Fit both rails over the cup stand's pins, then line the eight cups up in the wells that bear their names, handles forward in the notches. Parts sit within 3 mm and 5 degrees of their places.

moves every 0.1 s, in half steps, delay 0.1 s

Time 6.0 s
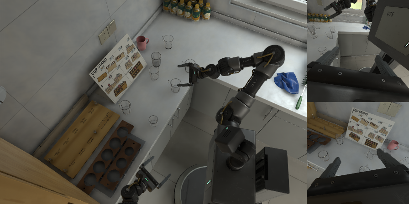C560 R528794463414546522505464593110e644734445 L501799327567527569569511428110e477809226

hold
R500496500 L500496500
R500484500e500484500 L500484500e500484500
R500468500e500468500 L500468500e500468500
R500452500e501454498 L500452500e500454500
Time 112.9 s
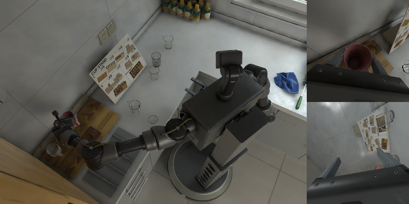C560 R545816462416480550476597498110e666837417 L358816407483565574597500522074e428751326

L477522487500510500500
hold
L499504498
hold
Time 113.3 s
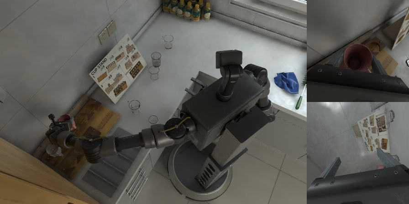C560 R545816462416480550476597498110e666837417 L354820405488565575599500516074e425754335

L500498500
hold
hold
L501514504500502500500
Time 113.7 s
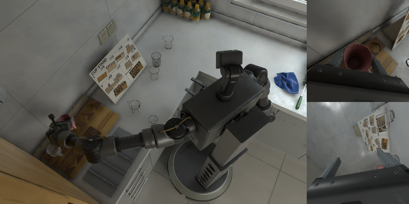C560 R545816462416480550476597498110e666837417 L354820405488565575599500516074e425754335

L500528508
L498544508
L499548504
L500546500
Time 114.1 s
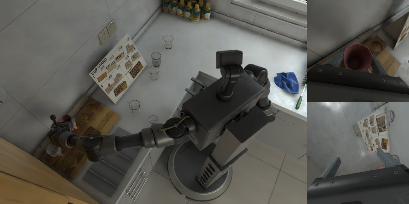C560 R545816462416480550476597498110e666837417 L353826406489565575599500515074e425757338

L500536500
L500532500
L502532501
L502528501
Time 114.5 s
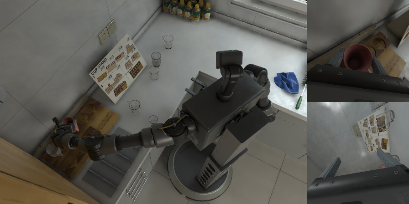C560 R545816462416480550476597498110e666837417 L353835406489565575599500515074e425765341

L500522500
L501512498
hold
hold
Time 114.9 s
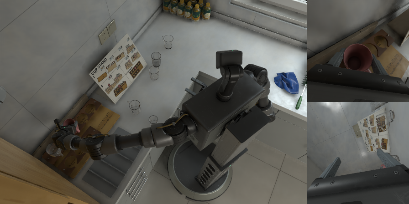C560 R545816462416480550476597498110e666837417 L353838406489565575599500515074e425767342

hold
L500500500498500499500
hold
L501502498
L503504497
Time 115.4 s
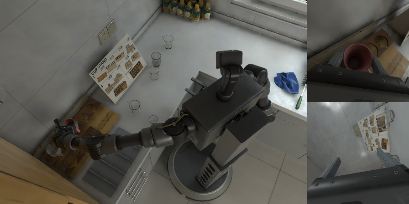C560 R545816462416480550476597498110e666837417 L353838406489566575599500515074e425767342

L503506497
L502508499
L501508498
L500506500500500500514
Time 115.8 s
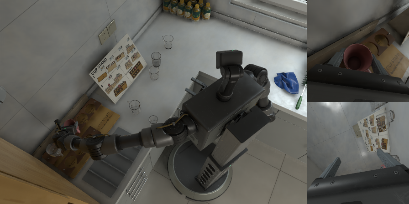C560 R545816462416480550476597498110e666837417 L354840405489566574599500515074e425767342

L500502500500500500511
hold
hold
hold
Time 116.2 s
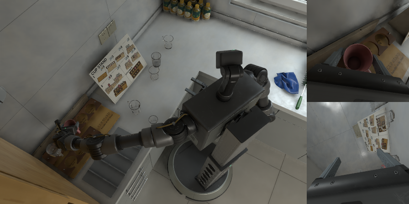C560 R545816462416480550476597498110e666837417 L354840405489566574599500515085e425768342

hold
L502490492
L503478482
L504468474
L508462467
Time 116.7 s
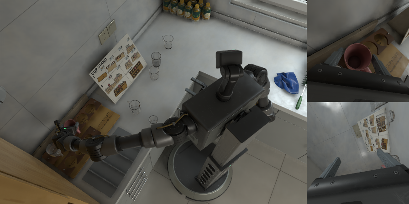C560 R545816462416480550476597498110e666837417 L354838403489566575599500515085e425766340

L520452462498502499500
L539446462496504501519
L570458482492506500500
L598480507488510498500
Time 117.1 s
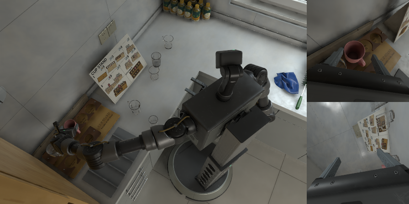C560 R545816462416480550476597498110e666837417 L359828396489567573599500514091e427757329

L611494525486512498500
L610498529486512498500
L610498529484512497500
L611496527484512497500
